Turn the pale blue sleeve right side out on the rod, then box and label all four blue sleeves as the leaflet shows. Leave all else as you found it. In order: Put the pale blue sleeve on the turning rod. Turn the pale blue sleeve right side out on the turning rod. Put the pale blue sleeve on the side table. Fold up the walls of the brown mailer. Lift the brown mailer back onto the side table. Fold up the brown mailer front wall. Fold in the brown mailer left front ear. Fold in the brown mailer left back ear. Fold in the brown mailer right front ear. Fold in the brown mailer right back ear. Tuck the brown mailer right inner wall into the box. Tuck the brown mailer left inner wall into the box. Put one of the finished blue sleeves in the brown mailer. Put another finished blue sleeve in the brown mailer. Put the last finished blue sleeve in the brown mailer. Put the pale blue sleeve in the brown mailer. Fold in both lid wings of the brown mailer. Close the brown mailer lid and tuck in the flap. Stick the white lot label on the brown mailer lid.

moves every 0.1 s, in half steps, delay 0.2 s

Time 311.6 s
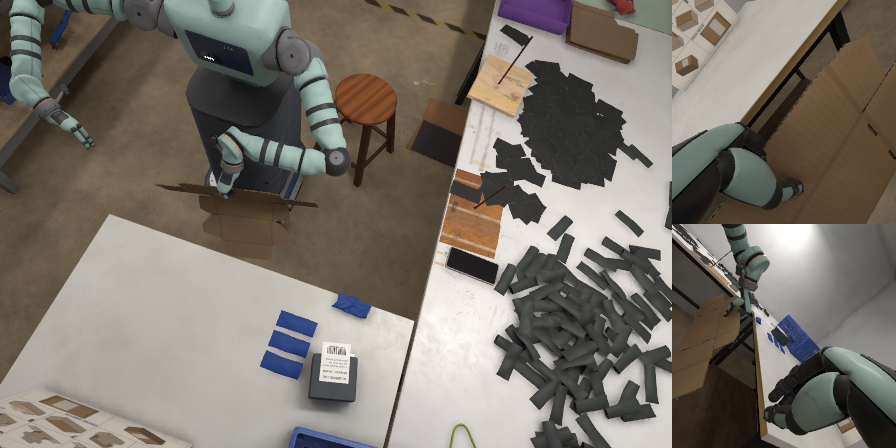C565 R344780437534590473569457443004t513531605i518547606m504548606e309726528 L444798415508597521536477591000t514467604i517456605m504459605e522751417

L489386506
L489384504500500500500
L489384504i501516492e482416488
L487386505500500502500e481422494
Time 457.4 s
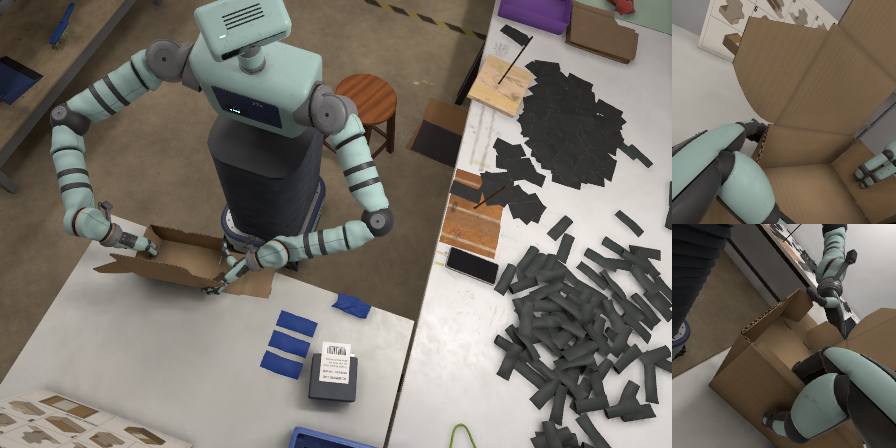C565 R392803363505600499597495478014t512527604i517553604m504554604e346747434 L440797351412529538532477592081t513531589i518390590m504389591e553756374

R499496504498502491500t505529486m500487494
R500494502497502493500
R502496502498500498500
hold
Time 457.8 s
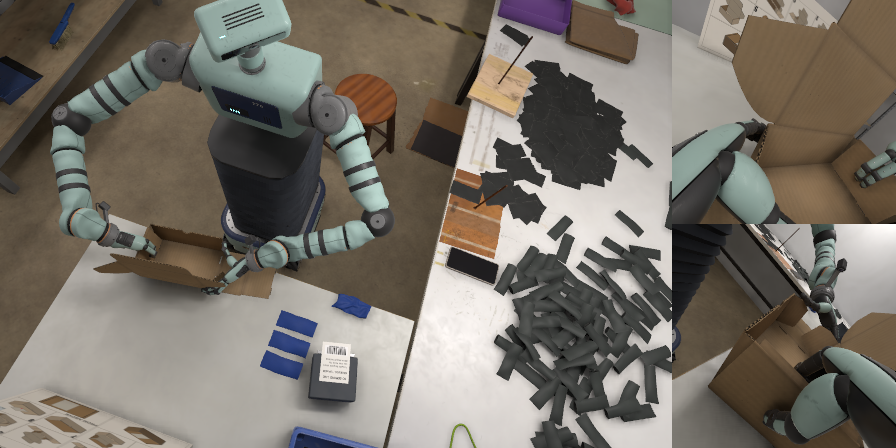C565 R392803363512599498597488478014t512527603i516553605m503554605e346749435 L440797351412529538532477592081t513531589i518390590m504389591e553756374

R502496502
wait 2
Rt505525489i501482492m501488494 Li500501500
Rt504519493i501486495m501490495
R502502500501500504500t503515495i501489496m500491496
R504506501502498511500t502512496i500491497m500492496
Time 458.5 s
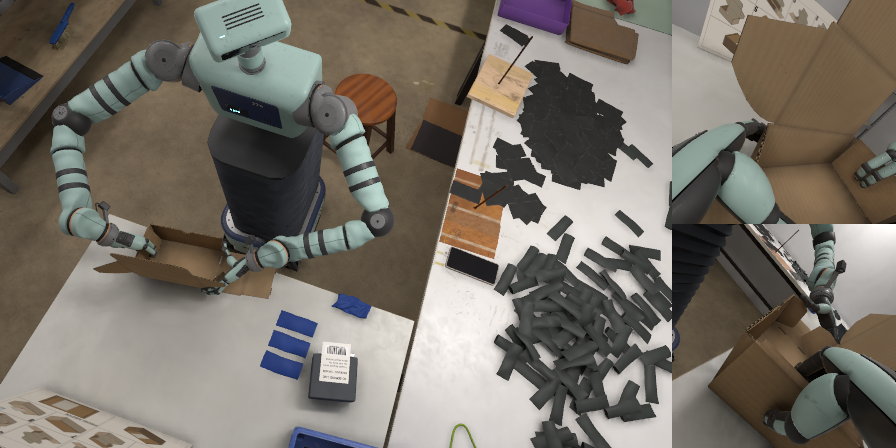C565 R392803363511599498597488479014t512527603i517553605m503554605e346749435 L440797351412529538532477592081t513531589i518390590m504389591e553756374

R504510501501498513500t501510497i500493498m500493497
R504516501503498513500t501509497i500495498
R503520503503498513500t501509498m500495498
R502522502504498511500t501508498i500497499m500496499 Li500500501
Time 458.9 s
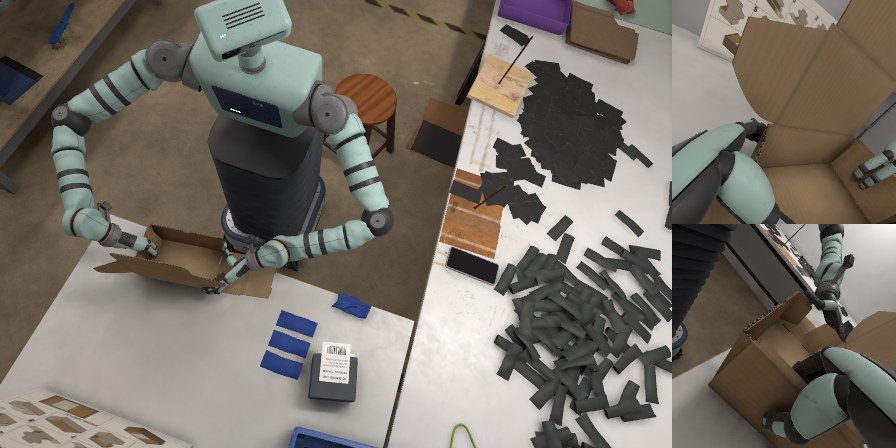C565 R392804363504600499598496480015t513525604i518553605m503553604e347747433 L440797351412529538532478592081t513531589i518390589m504389591e553756374

R500520502503498507500i500498500m500497500
Ri500498500
hold
Rt501509498
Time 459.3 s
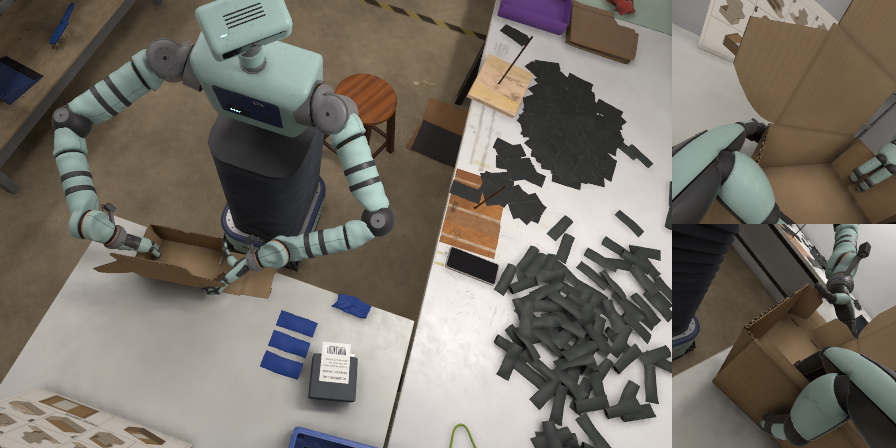C565 R393806363498600501598502481018t512523604i518553604m503554604e348747431 L440797351412529538532477592081t513531589i518390590m504389591e553756374

Rt501512497i500495499
R500506502t503523492i499488496m501492497
Rt504533485i499481492m501488495 Li500501500
R500504502
R502500502
R501500504498500498500t504532485
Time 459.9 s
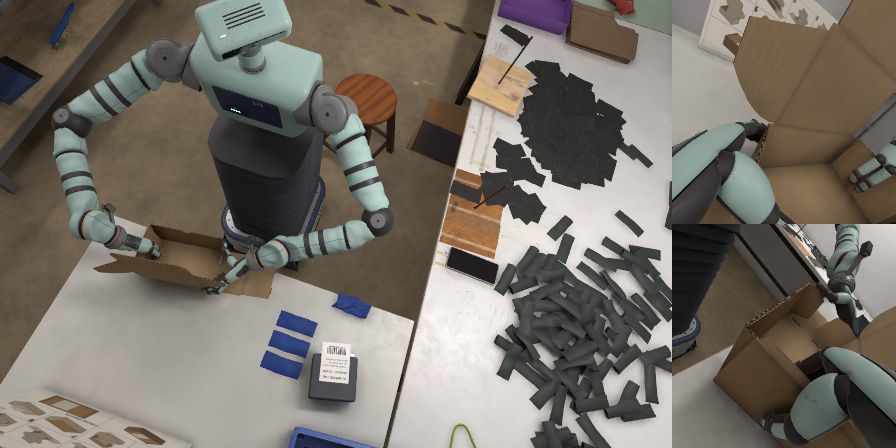C565 R393806363498600501598502481015t513525604i518552604m504553604e348747431 L440797351412529538532477592081t513531589i518390590m504389591e553757374

R499500504499500494500
R499500504500500492500
R500500502498500491500 Li500499500
R500500502498500491500
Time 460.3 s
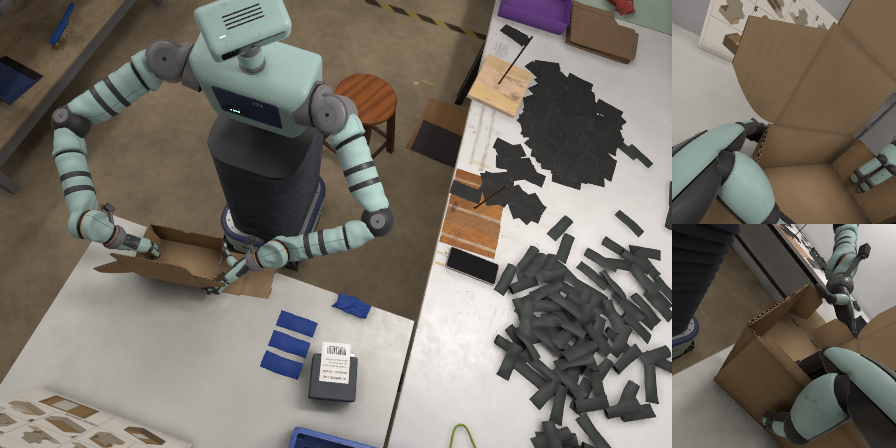C565 R392806363501600500598499481014t513526604i519552604m504553604e347748432 L440797351412529538532477592081t513531589i518390590m504389591e553756374

R499498504500500492500
R498498502500500492500 Li500501500
R498498502498500491500t503527488i498484493
Rt502522492i498487495m500490496
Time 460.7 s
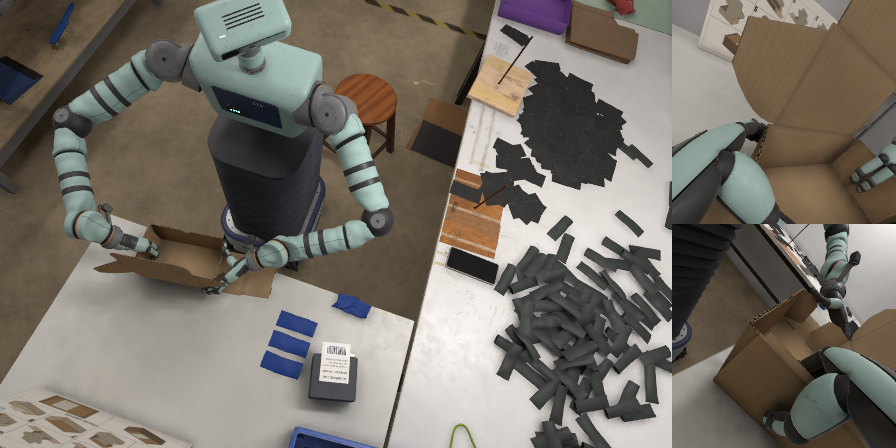C565 R392806363507600499598493481014t513526603i519553604m504553604e347749433 L440797351412529538532477592081t513531589i518389590m504389591e553756374

R500498502i499486495
Rt503522492
Rt504525489i500483493m501489495
Rt503524490i499484494
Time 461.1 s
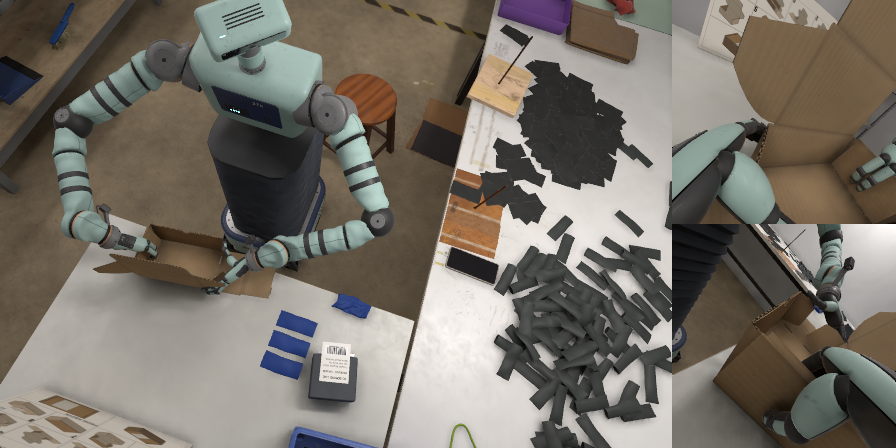C565 R392806363510600498598490481014t513527604i519553605m504554605e347750434 L440797351412529538532477592081t513531589i518390589m504389591e553756374

Rt503520493i499487495m500490496
Rt503521491i499486494m500489495
Rt502520493i499486495m500490496
R500500502500500498500i499487495
R500500502499500496500t503522491i499486494m500489495
R500500502499500494500t503525489i499483493
R498500502499500494500t504528487i498482492m500487494
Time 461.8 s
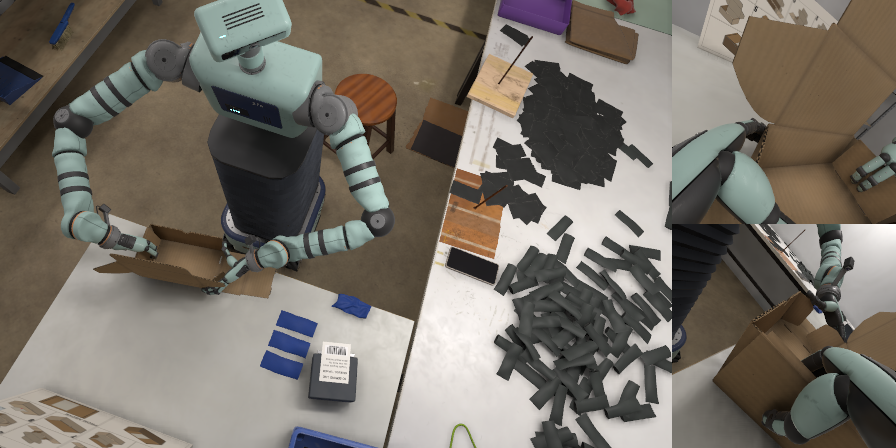C565 R392806363511599498598489481015t513526604i518553605m504554605e347750434 L440797351412529538532477592081t513531589i518390589m504389591e553756374

R497498503500500492500t504529487i498481492
R499498504498500491500
R499498504497500493500
Rt503525489i497483493
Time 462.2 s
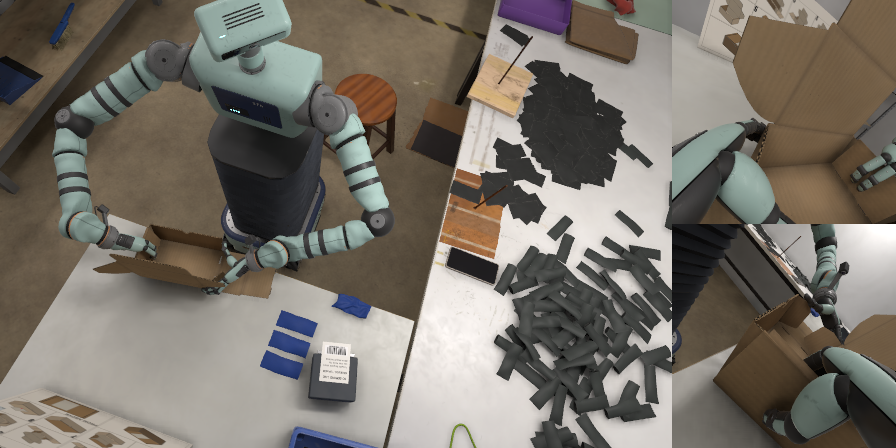C565 R392806363515599498597485482013t513527603i518553605m502554605e347751434 L440797351412529538532477592081t513531589i518390589m504389591e553756374

Rt503523490m502488494
Rt503520492i497485494m502489495
Rt503521491i499484493m501488494
Rt503518493i500486495m500489495
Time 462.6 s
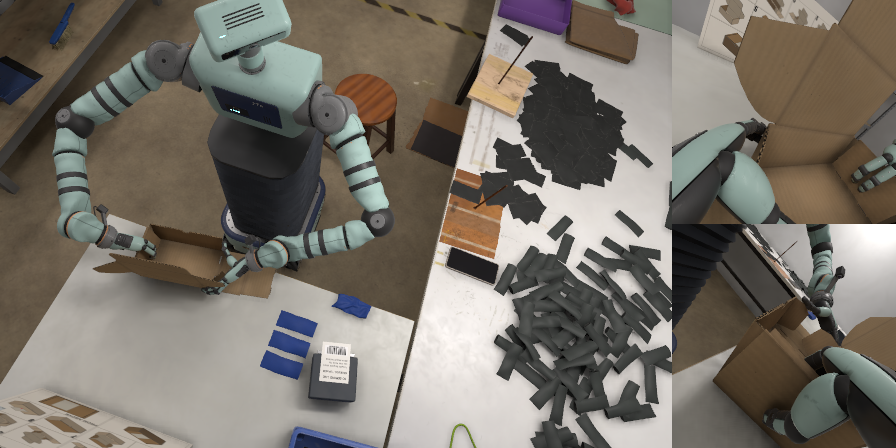C565 R392806363517598497597483482014t513528603i518554605m503554605e347751435 L440797351412529538532477592081t513531589i518390589m504389591e553756374

Rt503520492i500485494
Rt502518493i499486495
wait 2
R502498502500504502500
R502498500501506504500 L501496504
R502498500503506505500
R504498501501506506500t503520492i499485494 L501496504
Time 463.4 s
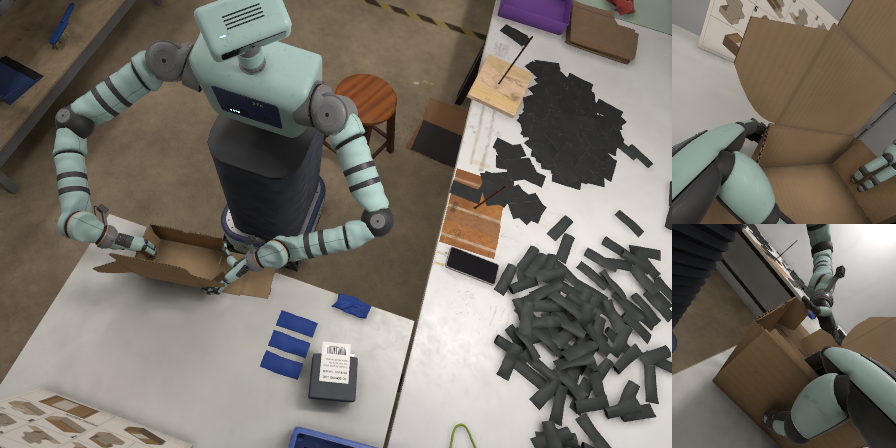C565 R392806363516599497597484480014t512527603i518554605m503554605e347751435 L440797351412529538532477592081t513531589i518390589m504389591e553756374

R504500501501506506500t504524491i499483493m501487494 L501498504
R504500501501506504500t504527488i499482492m501486493 L501498504i500500501
R502498502502504502500t505529487i499481492
Ri499482492
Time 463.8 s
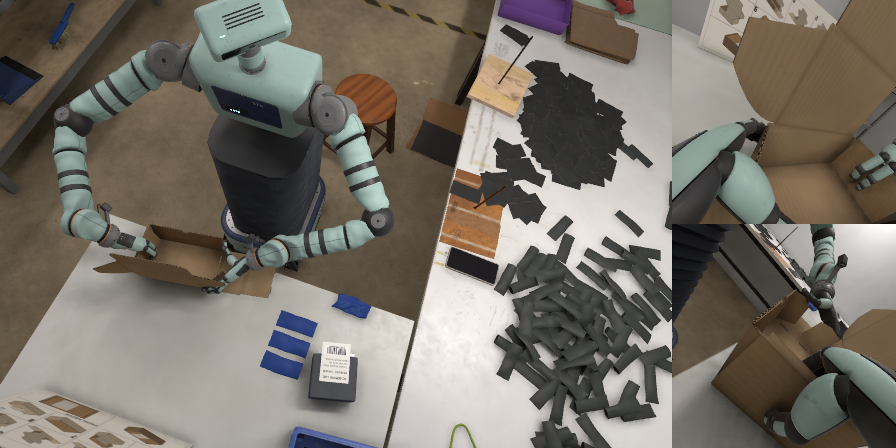C565 R392806363511599498596489476014t512526603i518552604m504553604e346750435 L440797352412529538532477592081t513531589i518390589m504389591e553757374

hold
hold
R502500502t503516495i498491497m500493497 Li500501501
Rt499500500i499500500m500499500
Rt500501500m500499500 L502498502500502500500i500502501
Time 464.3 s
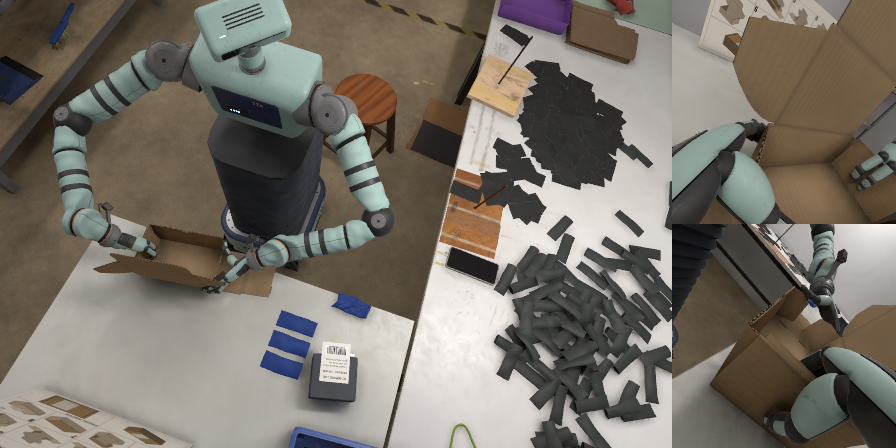C565 R392806363510599498596490475013t512526604i520552604m504553604e346750435 L440797352412529538532477592081t513531589i518389590m504389591e554757375

Rm500499500
hold
hold
Rt502513497i498494499m500496499
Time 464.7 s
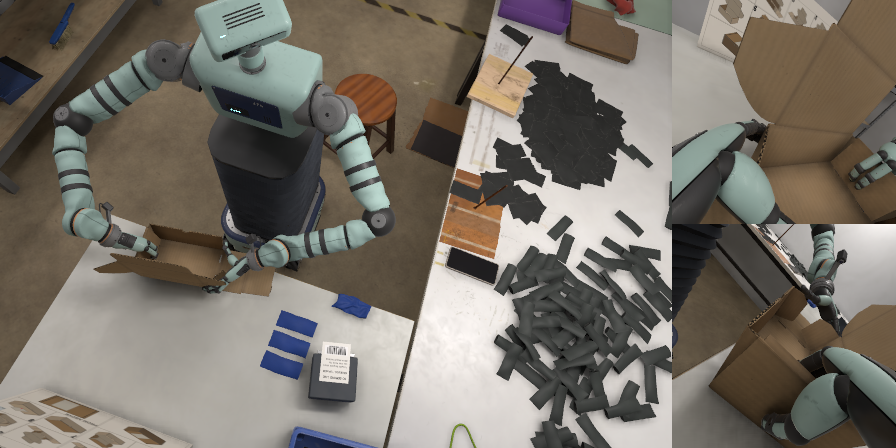C565 R392806363510599498596489475018t511524604i519554605m504555605e346750435 L440797352412529539533477592081t513531589i518391590m504389591e553756374

Rt504526490i498486495m500492497 Li501500500
Rt506535483i498479491m500488495
Rt505533484
Ri499479490m500488495 L500496502
hold
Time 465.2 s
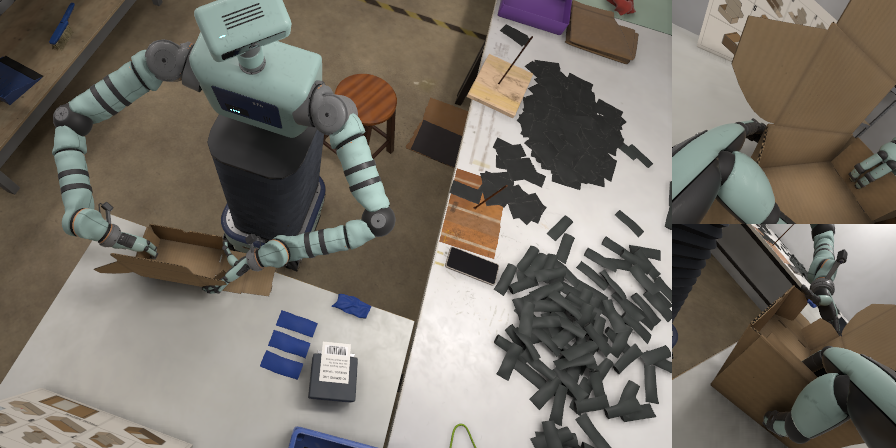C565 R392806363511599498596489475012t511528603i517552605m504553604e346750436 L440797352412529539533477592081t513531589i518390590m504389591e553756374

hold
hold
Ri497481491 Li499499500
hold
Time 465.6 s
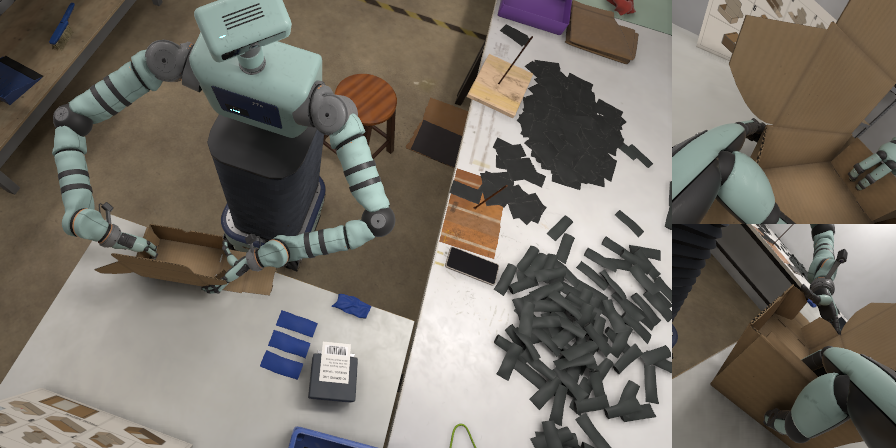C565 R392806363511599498596489475011t511528604i520551604m504553604e346750435 L440797352413529539533477592081t513531589i518390590m504389591e553756374

hold
Li500501500
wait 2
Rt506527488i503483493m501491496
Rt506523490i503485494m501492497
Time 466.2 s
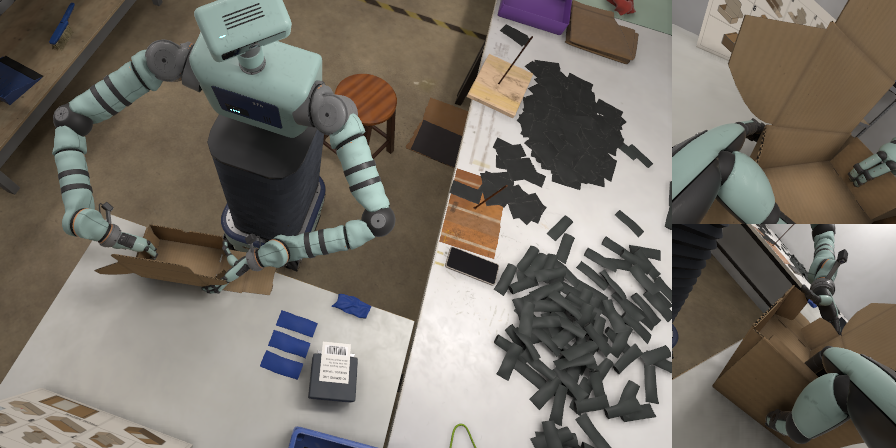C565 R392806363511599498596489475011t509528603i514551604m503553604e346750435 L440797352413529539533477592081t513531589i518390590m504389591e553756374

Rt503512496i501492497m500496498
Rt499500500i498499500m499500500
Rt499500500i498500500m499500500
Rt499500500i499501500m500501500
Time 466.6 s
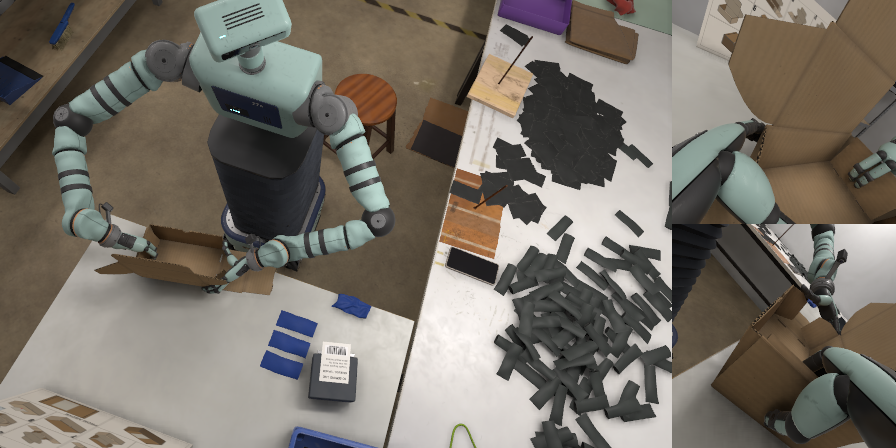C565 R392806363511599498596489475014t510526604i516553605m503554605e346750435 L440797352413529539533477592081t513531589i518390590m504389591e553756374

Rt500500499i499501499m500501499
Rt500500499
R500500500499498504500
R499502496500492508500i499499500
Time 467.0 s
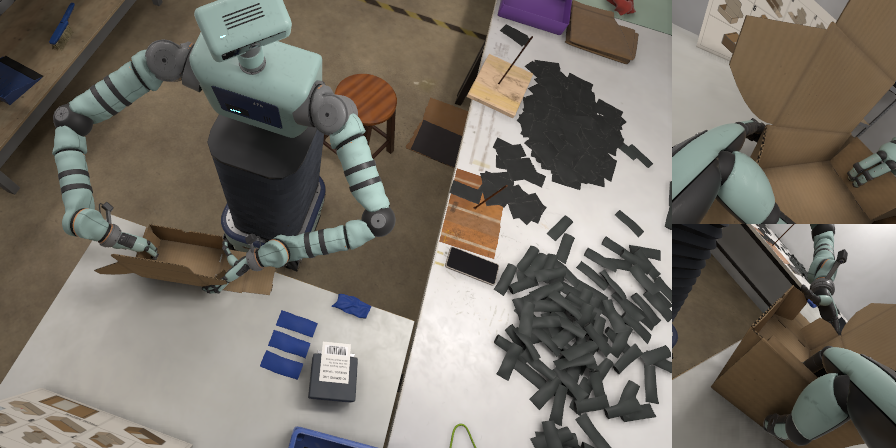C565 R392806363511599498596489475019t509524604i514555604m503557604e346750435 L440797352413529539533477592081t513531589i518390590m504389591e553756374

R499504494500488508500t504500501i501501501m501502501
R501506494500486510500t504505500i503499501m501500501
R501504494500490508500t503510498i503495499m501498500
R500502498501496504500t501511497i502493498m500496499
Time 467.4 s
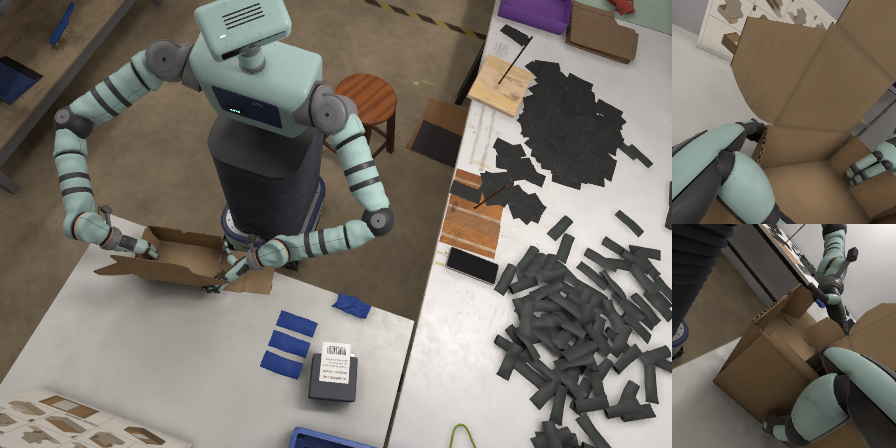C565 R392807362504600499598495483020t512524604i515556605m504558605e348749432 L440797352413529539533477592081t513531589i518390590m504389591e553756374

Rt499506498i501496498m500498499
Rt499504499i500497499m500499500
Rt499502500i500499500
Rt499510497i500493498m500497499
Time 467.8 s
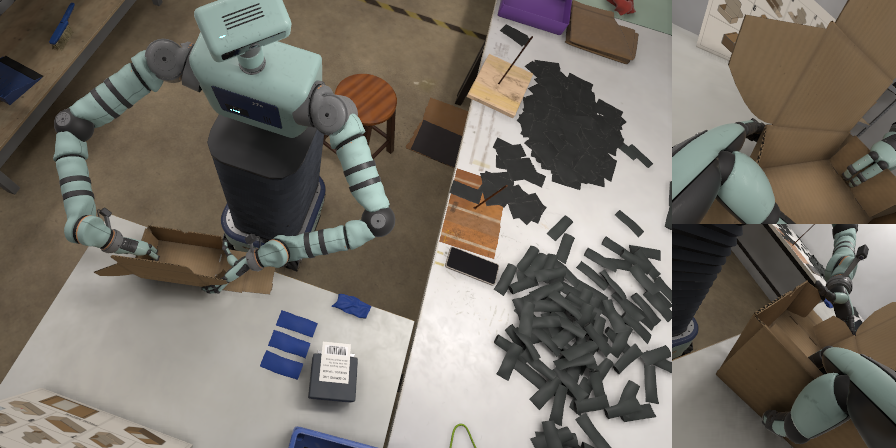C565 R391808361503600499599497484016t512527604i517555604m504556604e349749430 L440797352413529539533477592081t513531589i518390590m504389591e553756374

Rt501522492i500485495m500493498
Rt503531485i499479491m500489496
hold
Ri501480491m500490496
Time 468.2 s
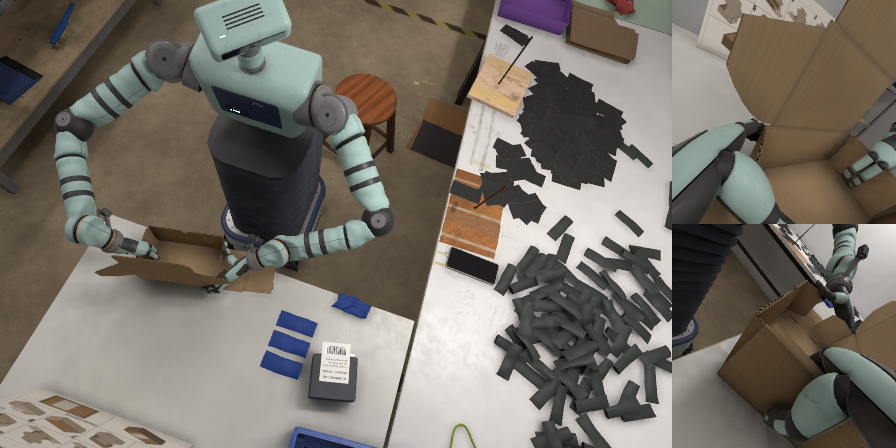C565 R391808361502600499599497484010t511531603i516553604m504554604e349749430 L440797352413529539533477592081t513531589i518390590m504389591e553756374

Rt505527486i504480492
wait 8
Rt503525487i503482492
Rt503523489i503482493m501492497
Rt501512495i502491497m501496499
Rt501500500i499500500m500499500
R502496502499498504500t500499500i498501500m499501500
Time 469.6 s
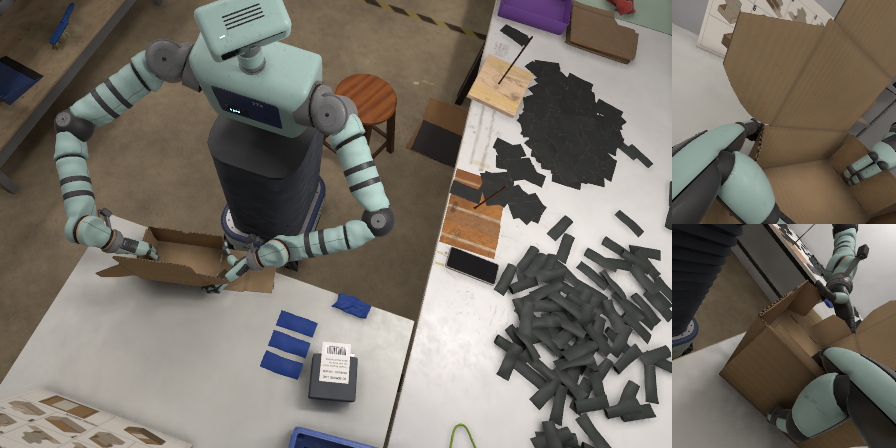C565 R391808361503600499599497484010t510531603i515552604m503554604e349749430 L440797352413529539533477592081t513531589i518390590m504389591e553756374

R502496500501496513500
R504498501503496517500m500500499
R504498501503496517500
R504498501501496515500
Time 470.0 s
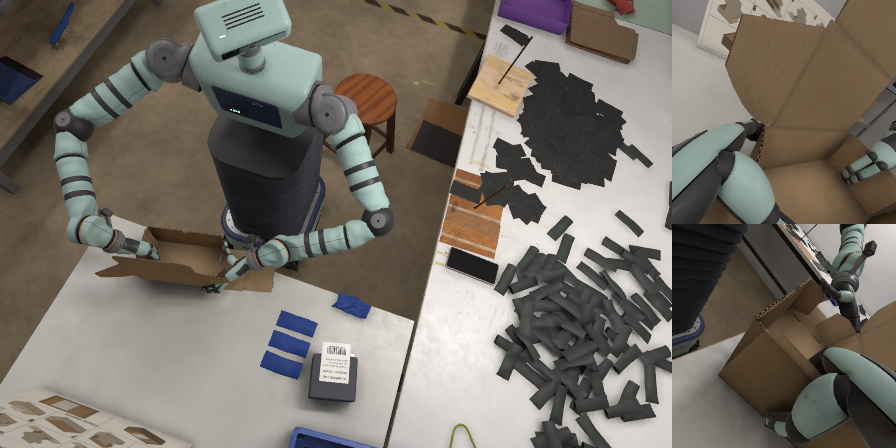C565 R392808361495600500599505486016t510527604i513555604m502555604e350747429 L440797352413529539533477592081t513531589i518390590m504389591e553756374

Rt500504499
hold
Rt500505498i500498499
Rm500499500
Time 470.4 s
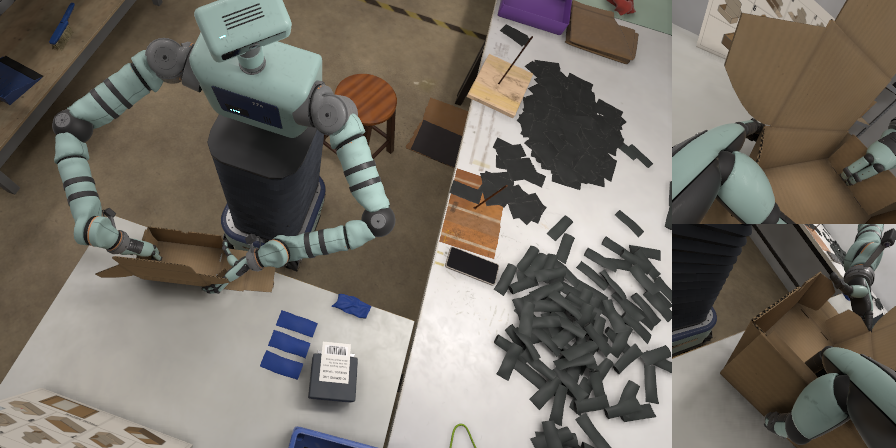C565 R392808361489599501599511488015t510527603i513555604m503555604e350745427 L440797352413529539533477592081t513531589i518390590m504389591e553756374

Rt504510497i504494499m501498500
Rt505522492i504487496m501494498
Rt506531485i503480492m501490496
Rt504528486
Ri499480492m500490497
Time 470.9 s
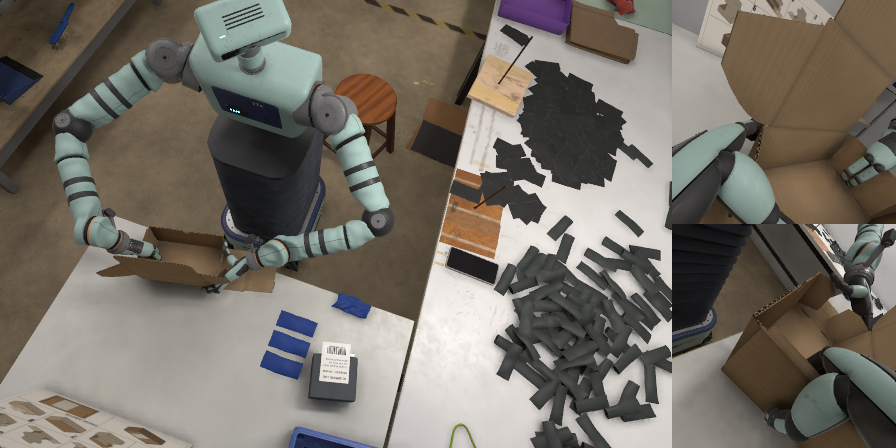C565 R392808361489599501599511488007t513533602i518552604m504553604e350745427 L440797352413529539533477592081t513531589i518390590m504389591e553756374

Ri497480491
Rt502524487m500491497
Rt502525486
hold
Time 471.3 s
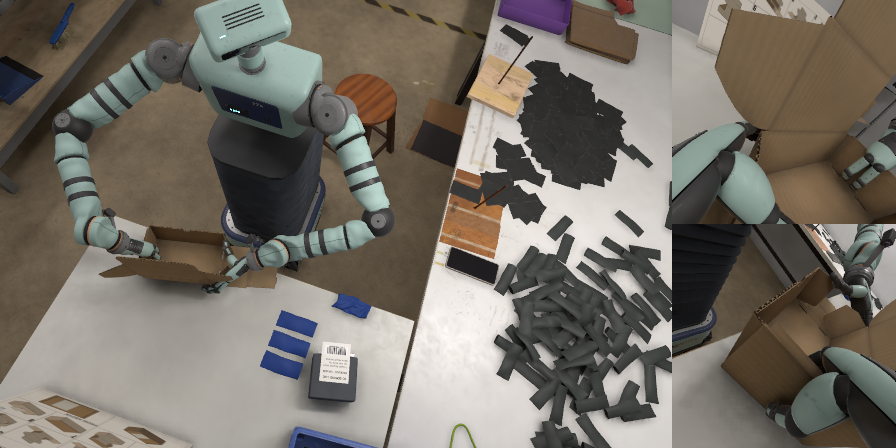C565 R392808361489599501599511488004t513534602i519550604m503551604e350745427 L440797352412529539533477592081t513531589i518390590m504389591e553756374

hold
R500496502499500494500
R498496502499500487500
R497498503499500485500
R499498504499500485500
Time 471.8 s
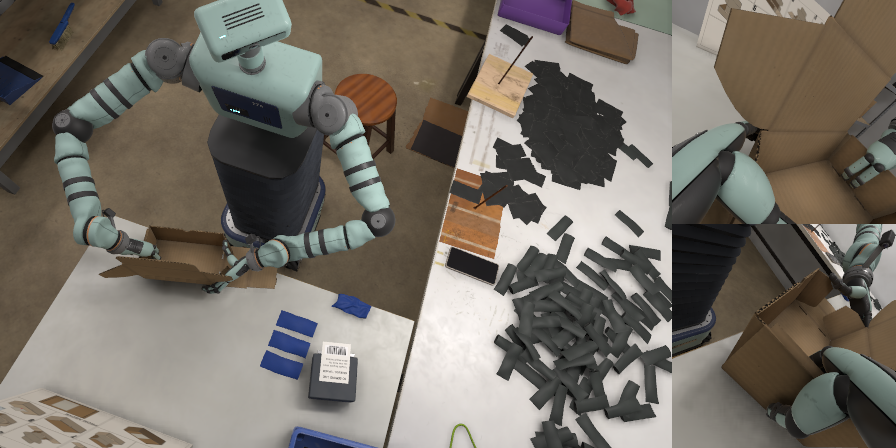C565 R392808361492600500599508488004t513534602i519550604m503551604e350746428 L440797352412529539533477592081t513531589i518390590m504389591e553756374

R499498504497500483500m501491495
R499496504497500483500
R498496502497500485500
R498498502497500485500
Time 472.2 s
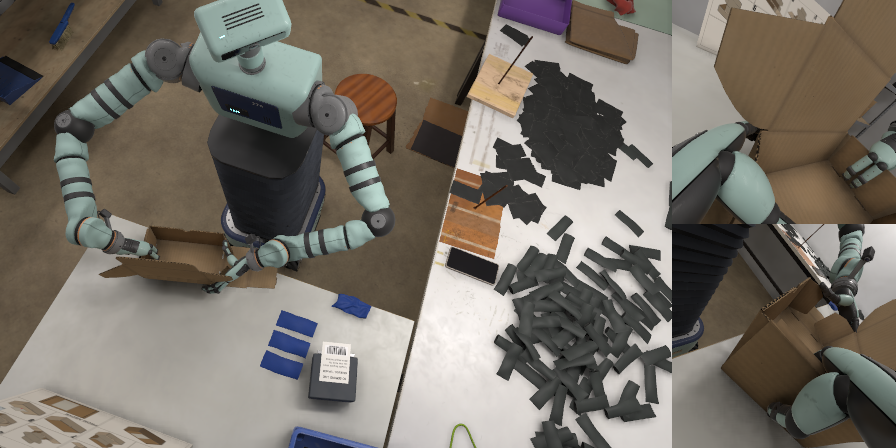C565 R392808361504600499599495488003t513535602i519550604m504551604e349749430 L440797352412529539533477592081t513531589i518390590m504389591e553756374

R500498502499500484500
R500498502499500485500
R500498502498500491500
hold
